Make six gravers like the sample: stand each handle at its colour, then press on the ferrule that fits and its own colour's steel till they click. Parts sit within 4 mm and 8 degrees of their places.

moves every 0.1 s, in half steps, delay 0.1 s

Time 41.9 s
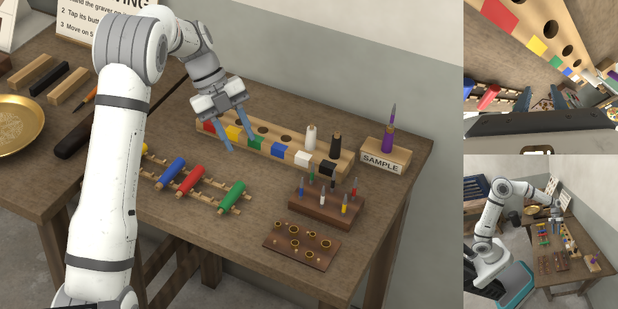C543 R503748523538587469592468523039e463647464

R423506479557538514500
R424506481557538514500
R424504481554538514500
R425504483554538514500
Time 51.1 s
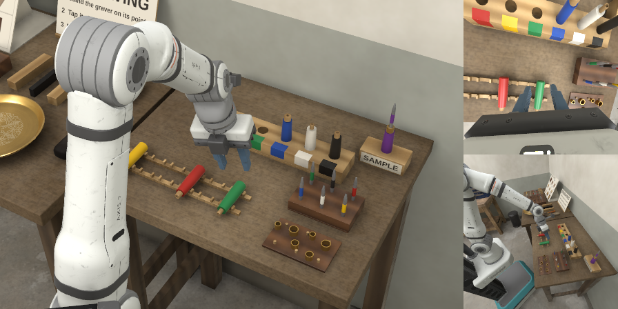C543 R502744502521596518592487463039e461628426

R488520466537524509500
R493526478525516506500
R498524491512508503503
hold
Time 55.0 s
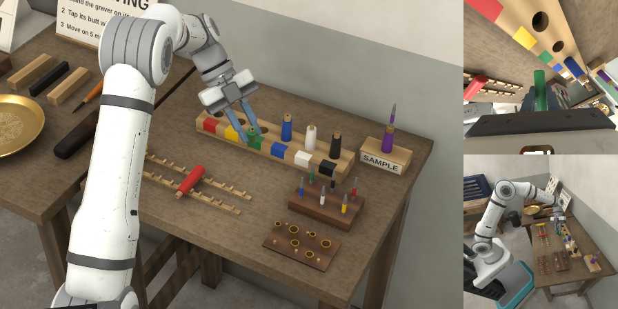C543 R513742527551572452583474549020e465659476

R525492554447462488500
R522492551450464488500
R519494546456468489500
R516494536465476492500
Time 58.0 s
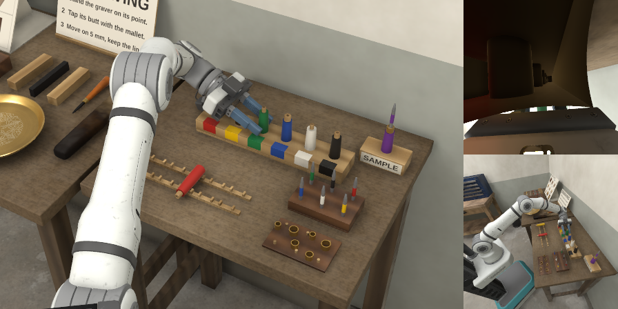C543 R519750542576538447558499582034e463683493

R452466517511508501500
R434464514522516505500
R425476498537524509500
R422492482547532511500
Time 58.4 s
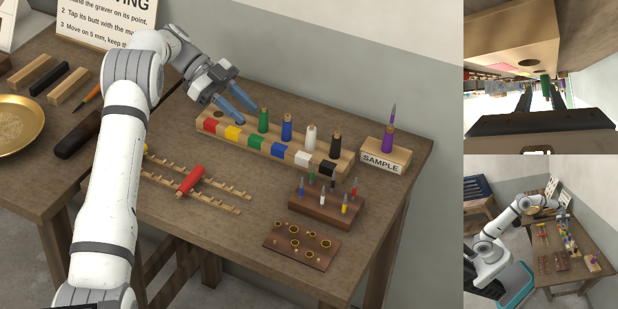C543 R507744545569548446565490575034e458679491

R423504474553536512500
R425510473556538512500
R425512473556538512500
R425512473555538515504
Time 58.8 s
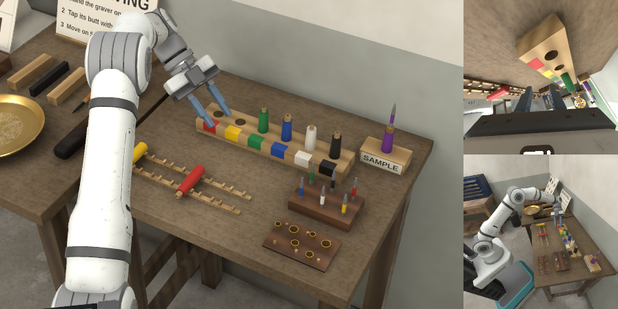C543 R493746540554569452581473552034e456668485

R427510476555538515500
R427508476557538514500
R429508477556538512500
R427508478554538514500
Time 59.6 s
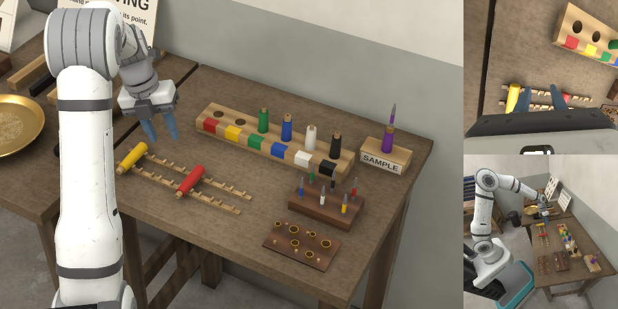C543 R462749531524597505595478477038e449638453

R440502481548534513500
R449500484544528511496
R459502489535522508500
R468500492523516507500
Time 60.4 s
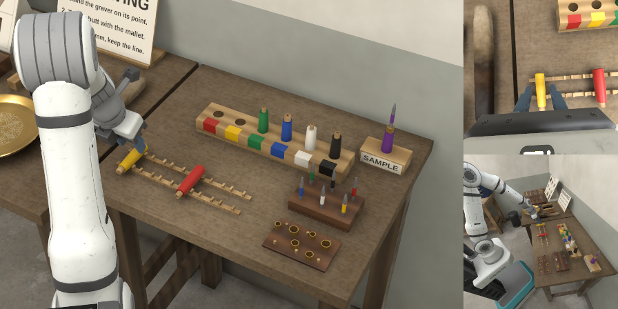C543 R449750527520592535587500450037e445632440

hold
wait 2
R499514498
R496528498498502501500
R496540498
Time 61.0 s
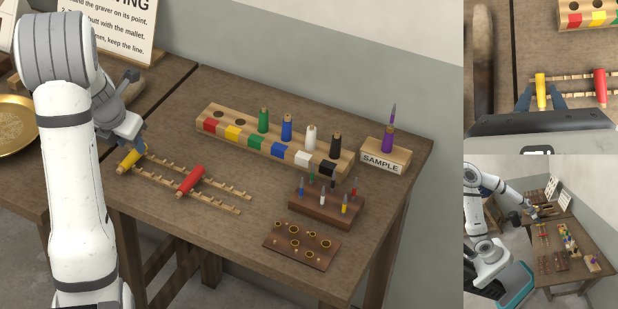C543 R449753527520592534586500450037e445632442

R498540501
R502530499
R500516500500500500475
hold
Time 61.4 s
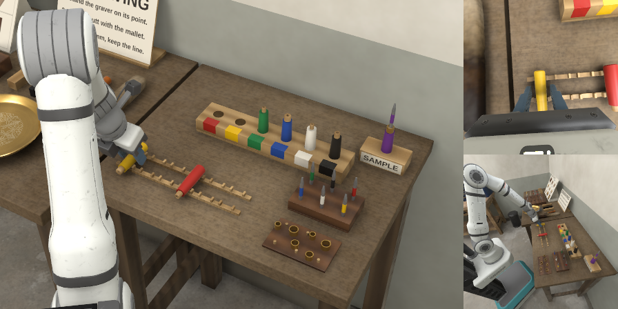C543 R449759527520592534586500449037e445634446

R500502500
hold
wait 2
R500498500
R500484500
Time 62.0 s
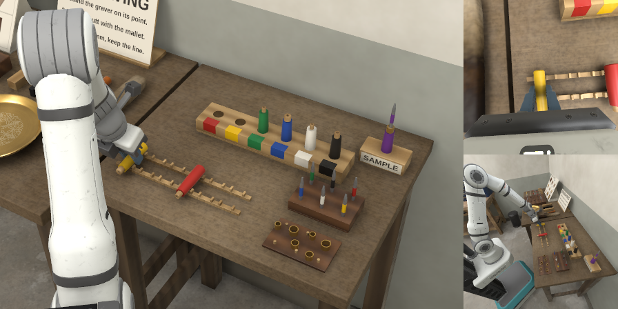C543 R449759527520592534586500449020e444635446

R503464500499498498500
R514446504489492496500
R526438510478486495500
R541448516461476493500
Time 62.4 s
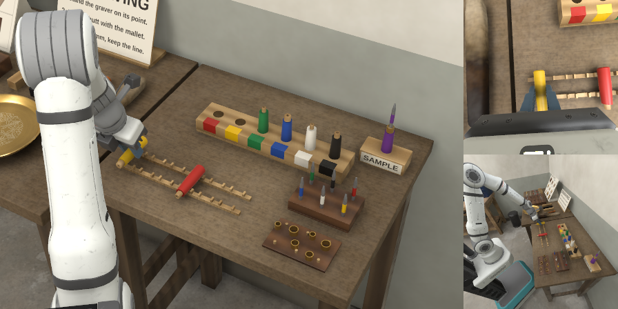C543 R450753527520592532587498451020e445633443

R553464519451468490500
R562482520446462489500
R564492520444462488500
R566496522444462488500
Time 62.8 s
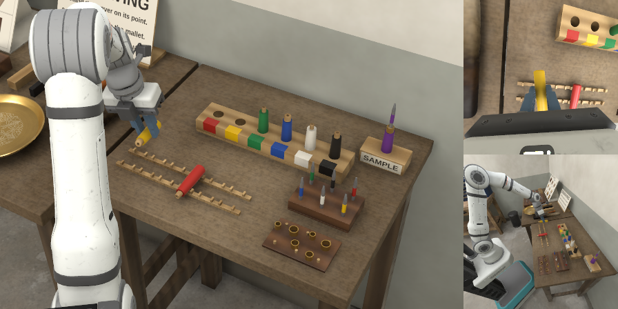C543 R461744531523597503595478478020e450638453

R567498524444462488500
R567498524444462488500
R567496524446462486500
R569494522446462486500
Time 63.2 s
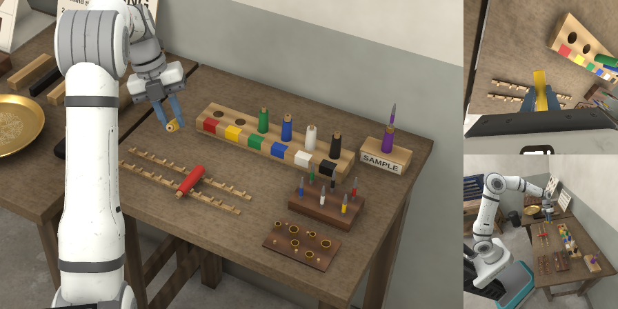C543 R475744536533590473594469514020e452651470

R570494524446462486500
R569492527443462486500
R568492528443460486500
R569492530446460486500
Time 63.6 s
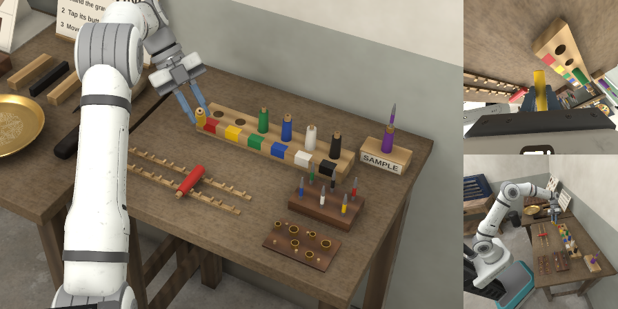C543 R489742541550572452583474549020e455667484

R569490530446462486500
R565492528452464487500
R555494525456468489500
R543492519467474490500
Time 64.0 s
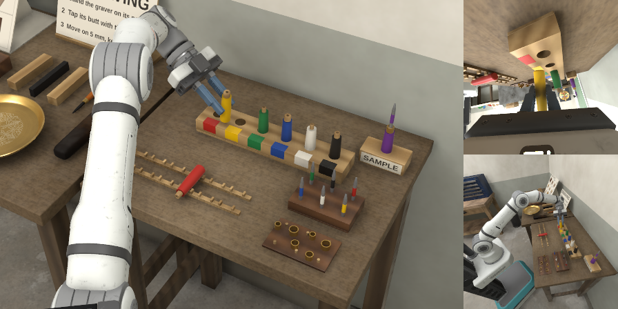C543 R502741547568549445566491574020e456680492

R531494516477482493500
R517496509486490496500
hold
hold
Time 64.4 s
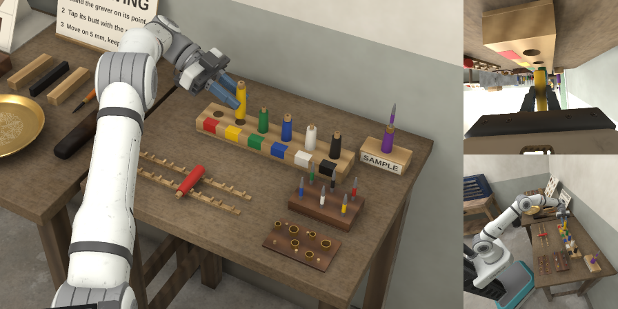C543 R507740549576537446558501582020e457685494

hold
R499502498502500499500
R497508500
R497518500
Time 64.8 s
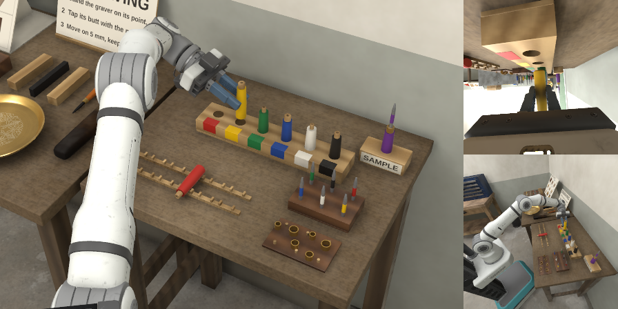C543 R507741549576537447558500582020e457685494

R500526500
R502534499
R502536499
R500532500
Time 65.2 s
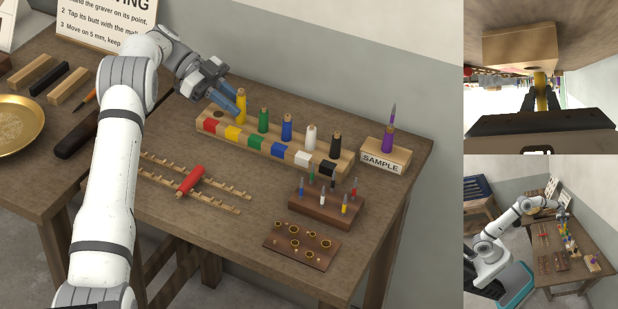C543 R507747549576537447558500582020e457688495

R500526500
R500516500
R500510500
hold
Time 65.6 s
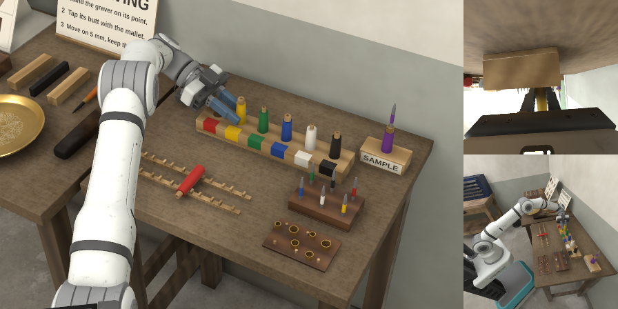C543 R507751549576537447558500582020e457690496

hold
R499500498500500500514
hold
R500500500
hold
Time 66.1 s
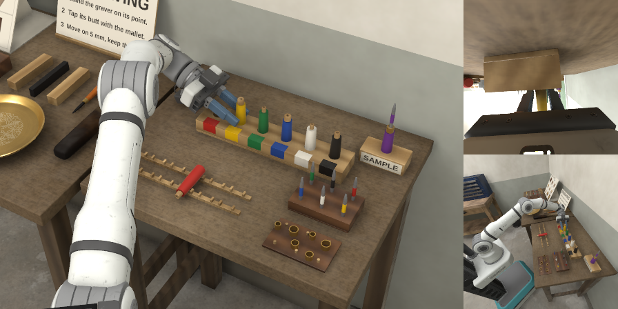C543 R507751549576537447558500582033e457690496

R498498501
R489488506
R478474515
R461452525503502500500
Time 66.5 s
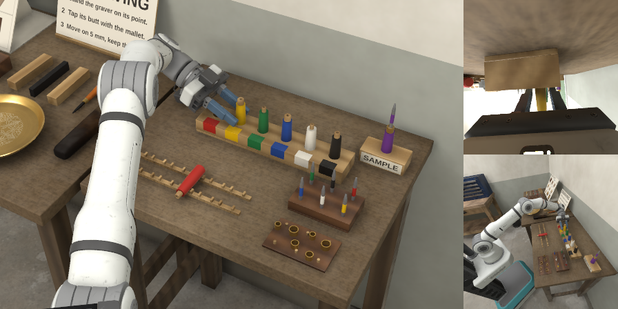C543 R506750550576537447558500582034e455690496

R448436528506504501500
R442438517515510503500
R448454498528518506500
R462478471540528509500
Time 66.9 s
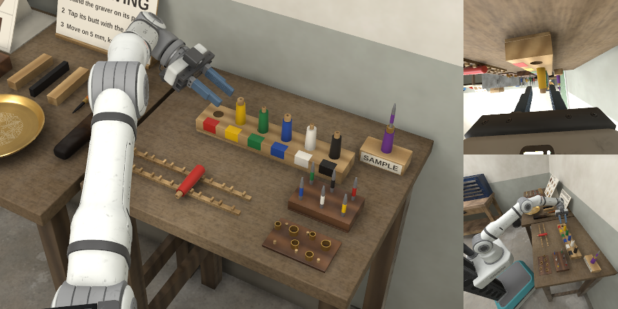C543 R495739554573542446561495579034e451688496

R472498451549534510504
R480510439553536512500
R482512438556536512500
R480514439557538514497
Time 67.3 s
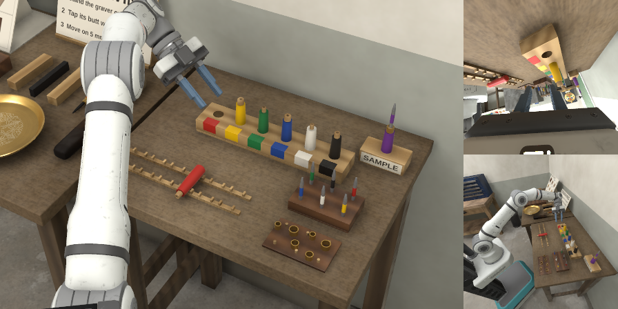C543 R490738545557565450578476558038e454667484

R480514442555538515500
R481512444555538515500
R483510442555538515500
R483510442556538512500
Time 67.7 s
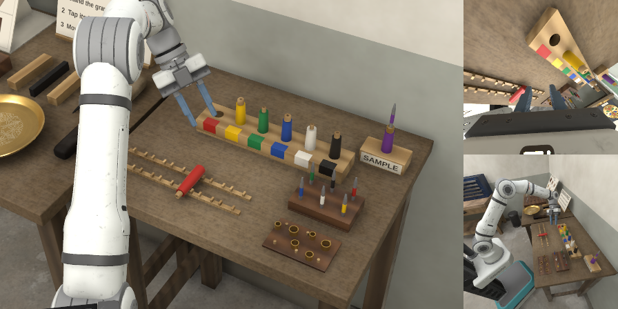C543 R487741535541584464590468529035e456652471

R484510444556538512500
R484510447554536514500
R485506448554536514504
R486506447554536514500
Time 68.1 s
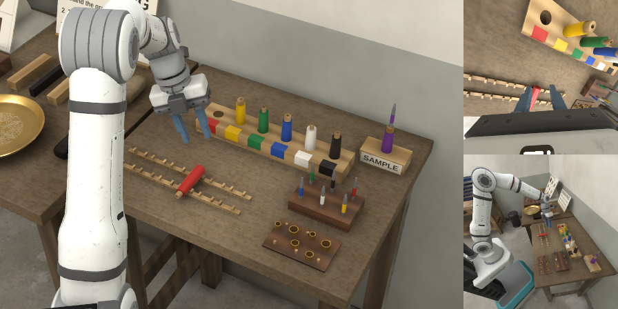C543 R483744522526596495596474487035e456634445

R488506449556536512500
R487510451553534512500
R491516459544530511500
R493524472529520508500
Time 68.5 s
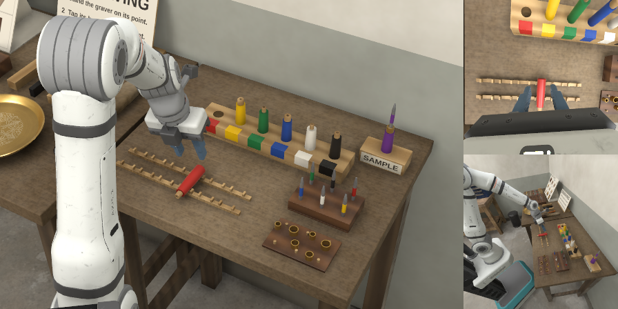C543 R480745512520595525590492457039e455628427

R495528484517512505500
R498520494507504502503
hold
R500500500
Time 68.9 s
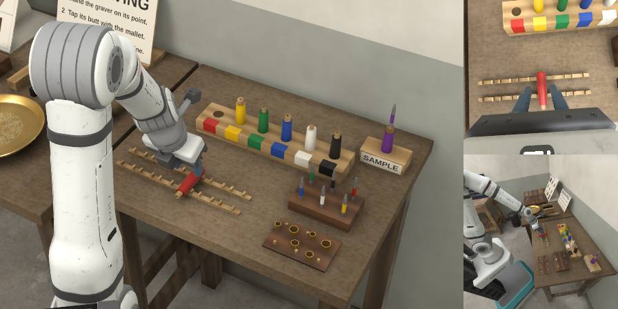C543 R480750509520592534587500450042e455627427

R498498501500500500495
hold
hold
hold
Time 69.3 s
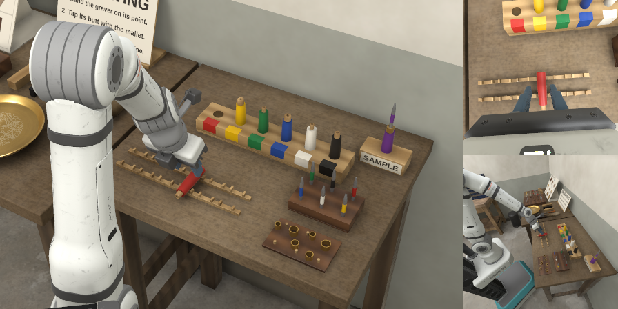C543 R479750509520592534587500450037e455627426

hold
R503514500
R504530499500502500500
R503542500
R500540500
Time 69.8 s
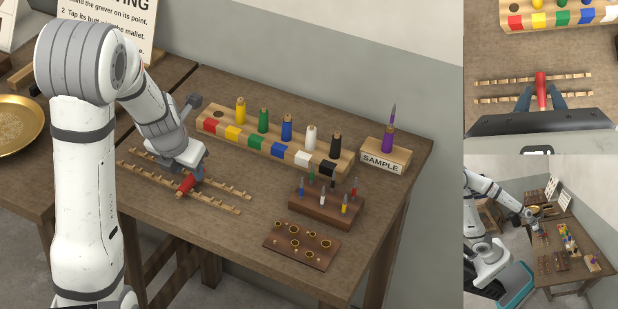C543 R480754509520592534586500450037e456629431

R500530500
R502518499500500500475
hold
hold
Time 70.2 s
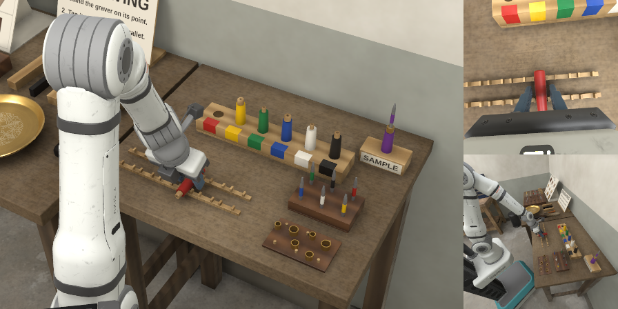C543 R480759509520592534586500450031e457630435

hold
hold
hold
R500496500
R500482500500500500490
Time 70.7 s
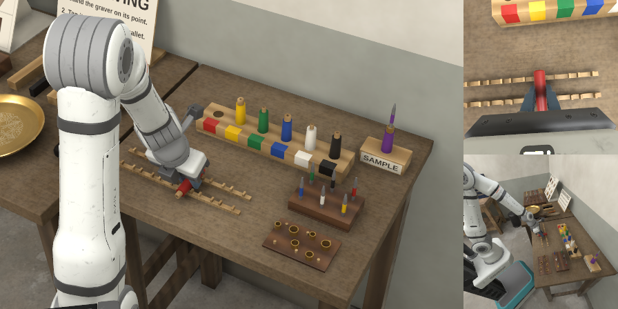C543 R480759509520592534586500450020e457630435

R500466503497498500500
R503448510488492497500
R505438522478484495500
R507448535463474491500
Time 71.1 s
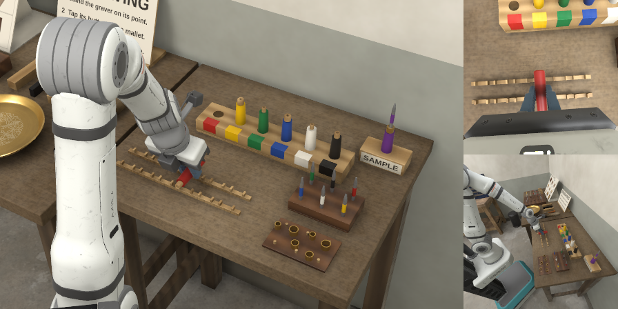C543 R481751510520593530588496453020e456629431

R509464544451468490500
R514484550446464489500
R517492550444462488500
R516496549444462488500
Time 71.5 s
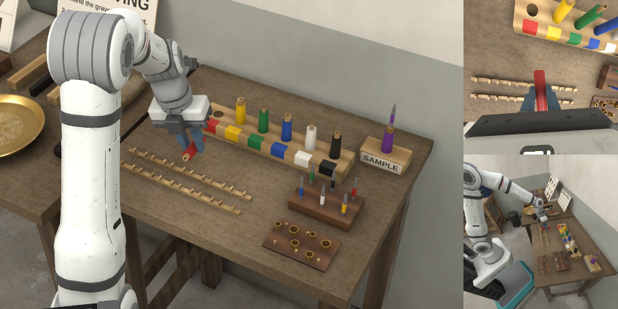C543 R483744520524597499596476483020e457634445

R515496552444462488500
R517498550446464486500
R518496549446464486500
R520496551446462486500
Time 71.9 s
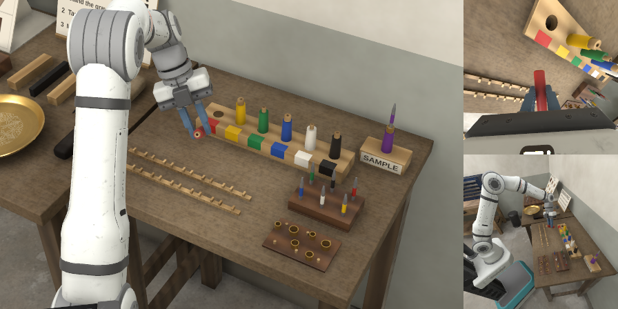C543 R486744529534590473594469514020e457644461

R519494554444462488500
R520494555444462488500
R520492555446462486500
R520492555446462486500
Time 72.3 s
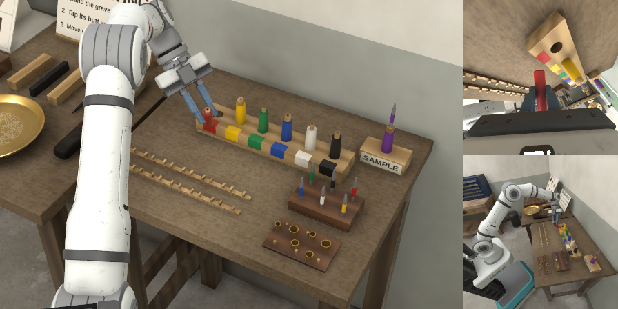C543 R490742540550572452583474549020e455662480

R519492556446462486500
R518492555450464488500
R518492549456468489500
R515492539467476490500
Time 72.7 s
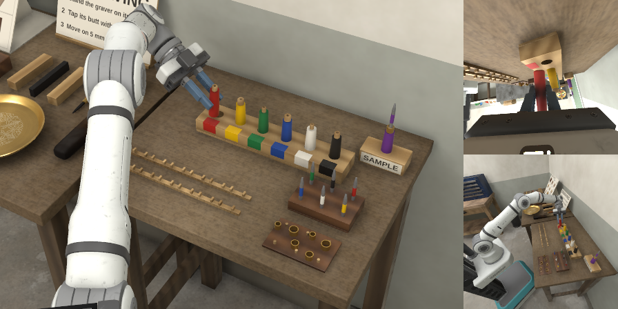C543 R493741552570546445564493576020e451687495

R511496527475482491500
R506496513486490496500
R504498505
R501498502500498500500
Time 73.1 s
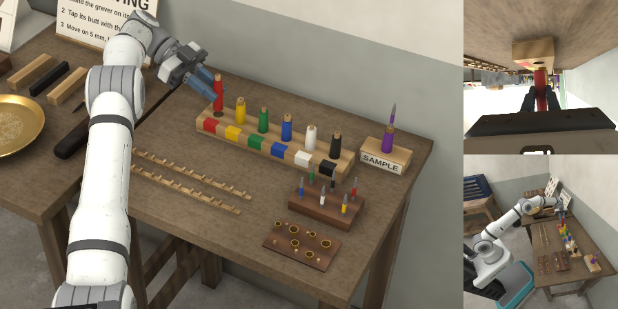C543 R495740556575537446558501581020e450694498

hold
hold
hold
R502502499
R502508499
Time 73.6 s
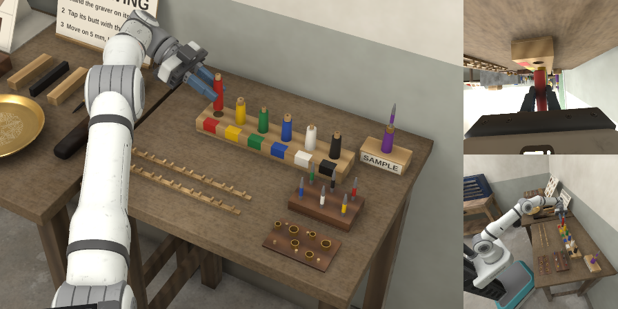C543 R495740556576538447557500582020e450693498

R502518499
R500528500
R499534498
R499536498
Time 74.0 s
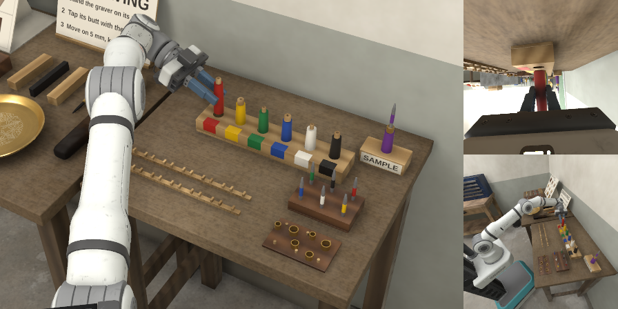C543 R495743556576538447557500582020e450695498

R500532500
R500526500
R500516500
R502510499
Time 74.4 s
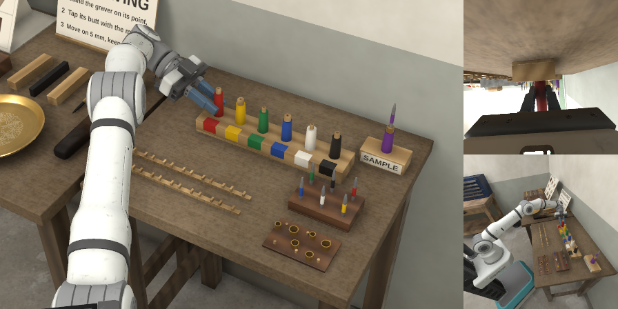C543 R495750556576538447557500582020e450698499

R500504500
hold
hold
R500502500500500500514
hold
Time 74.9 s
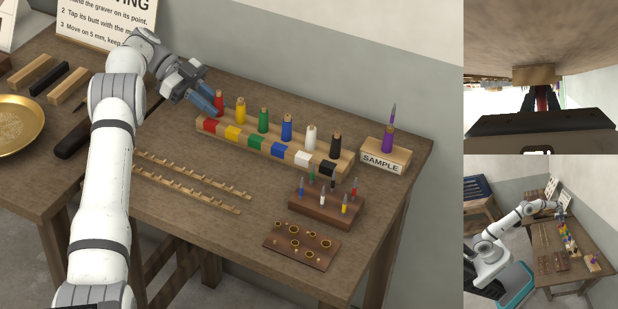C543 R495751556576537447557500582020e450699499

hold
hold
hold
hold
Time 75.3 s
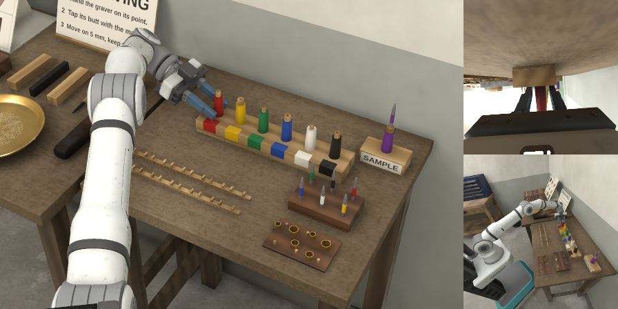C543 R495751556576537447557500582034e450699499

R498490501
R495474504
R489448506
R482420509
R482408504504502502500
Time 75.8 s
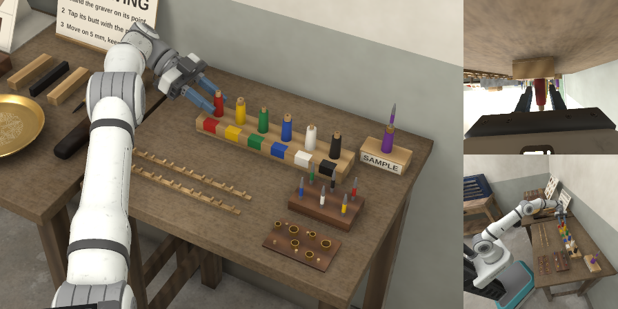C543 R494747557576537447557500582034e450697499

R490412487508506504500
R507438461515510509503
R524472433523516513500
R535500406529520518495
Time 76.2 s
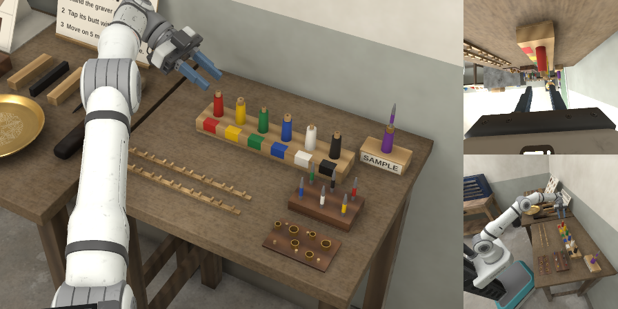C543 R492730555573543446560497580037e450686495

R543520390535524521500
R547526382537526524493
R550530382537528524500
R548528383537528524500
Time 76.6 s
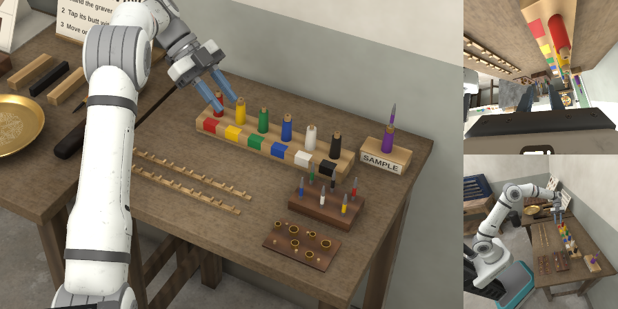C543 R502733531555566449574489566030e460654473

R548528383537528524500
R548526383537528524497
R549526385539526523507
R551526386539526523500
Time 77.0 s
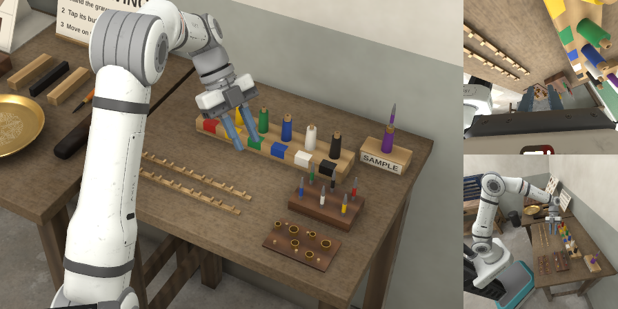C543 R512739507534586461587487547027e468639452

R551524386537526522500
R550524389536526523500
R549522390536526523500
R545524399535524521496
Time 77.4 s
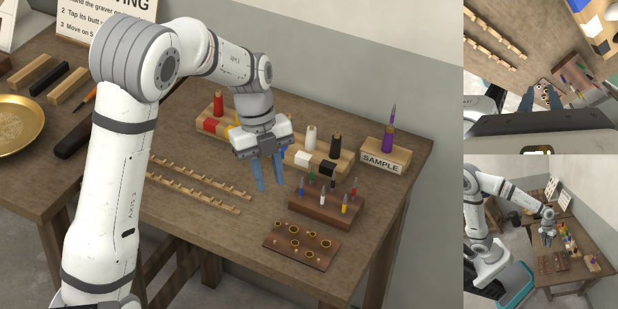C543 R522745484514597481596492528027e472631432

R539528413529520518500
R529532437520514512500
R519532462511510507500
R509526483505504503500
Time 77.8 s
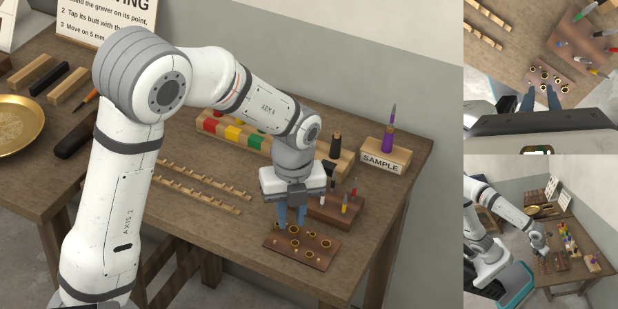C543 R529750469502600498599499515023e475630424

hold
R500502500500500500500
hold
R500500500
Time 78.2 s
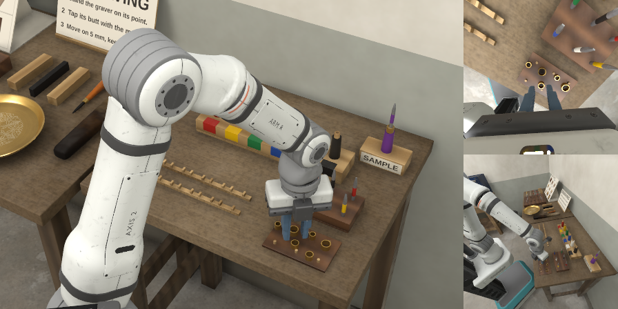C543 R530753467500600500599500513023e477631424

R500502500
R502512499
R502522499
R502530499
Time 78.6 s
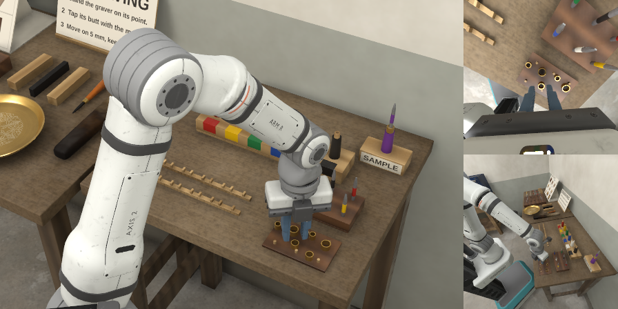C543 R530754467500600500599500513023e477631424

R500530500
R500522500
R500512500500500500484
R500504500
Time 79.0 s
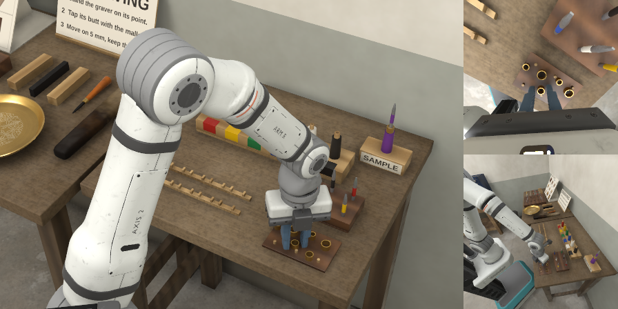C543 R531760467500600500599500513023e481633427

hold
hold
R501498502
R501482502
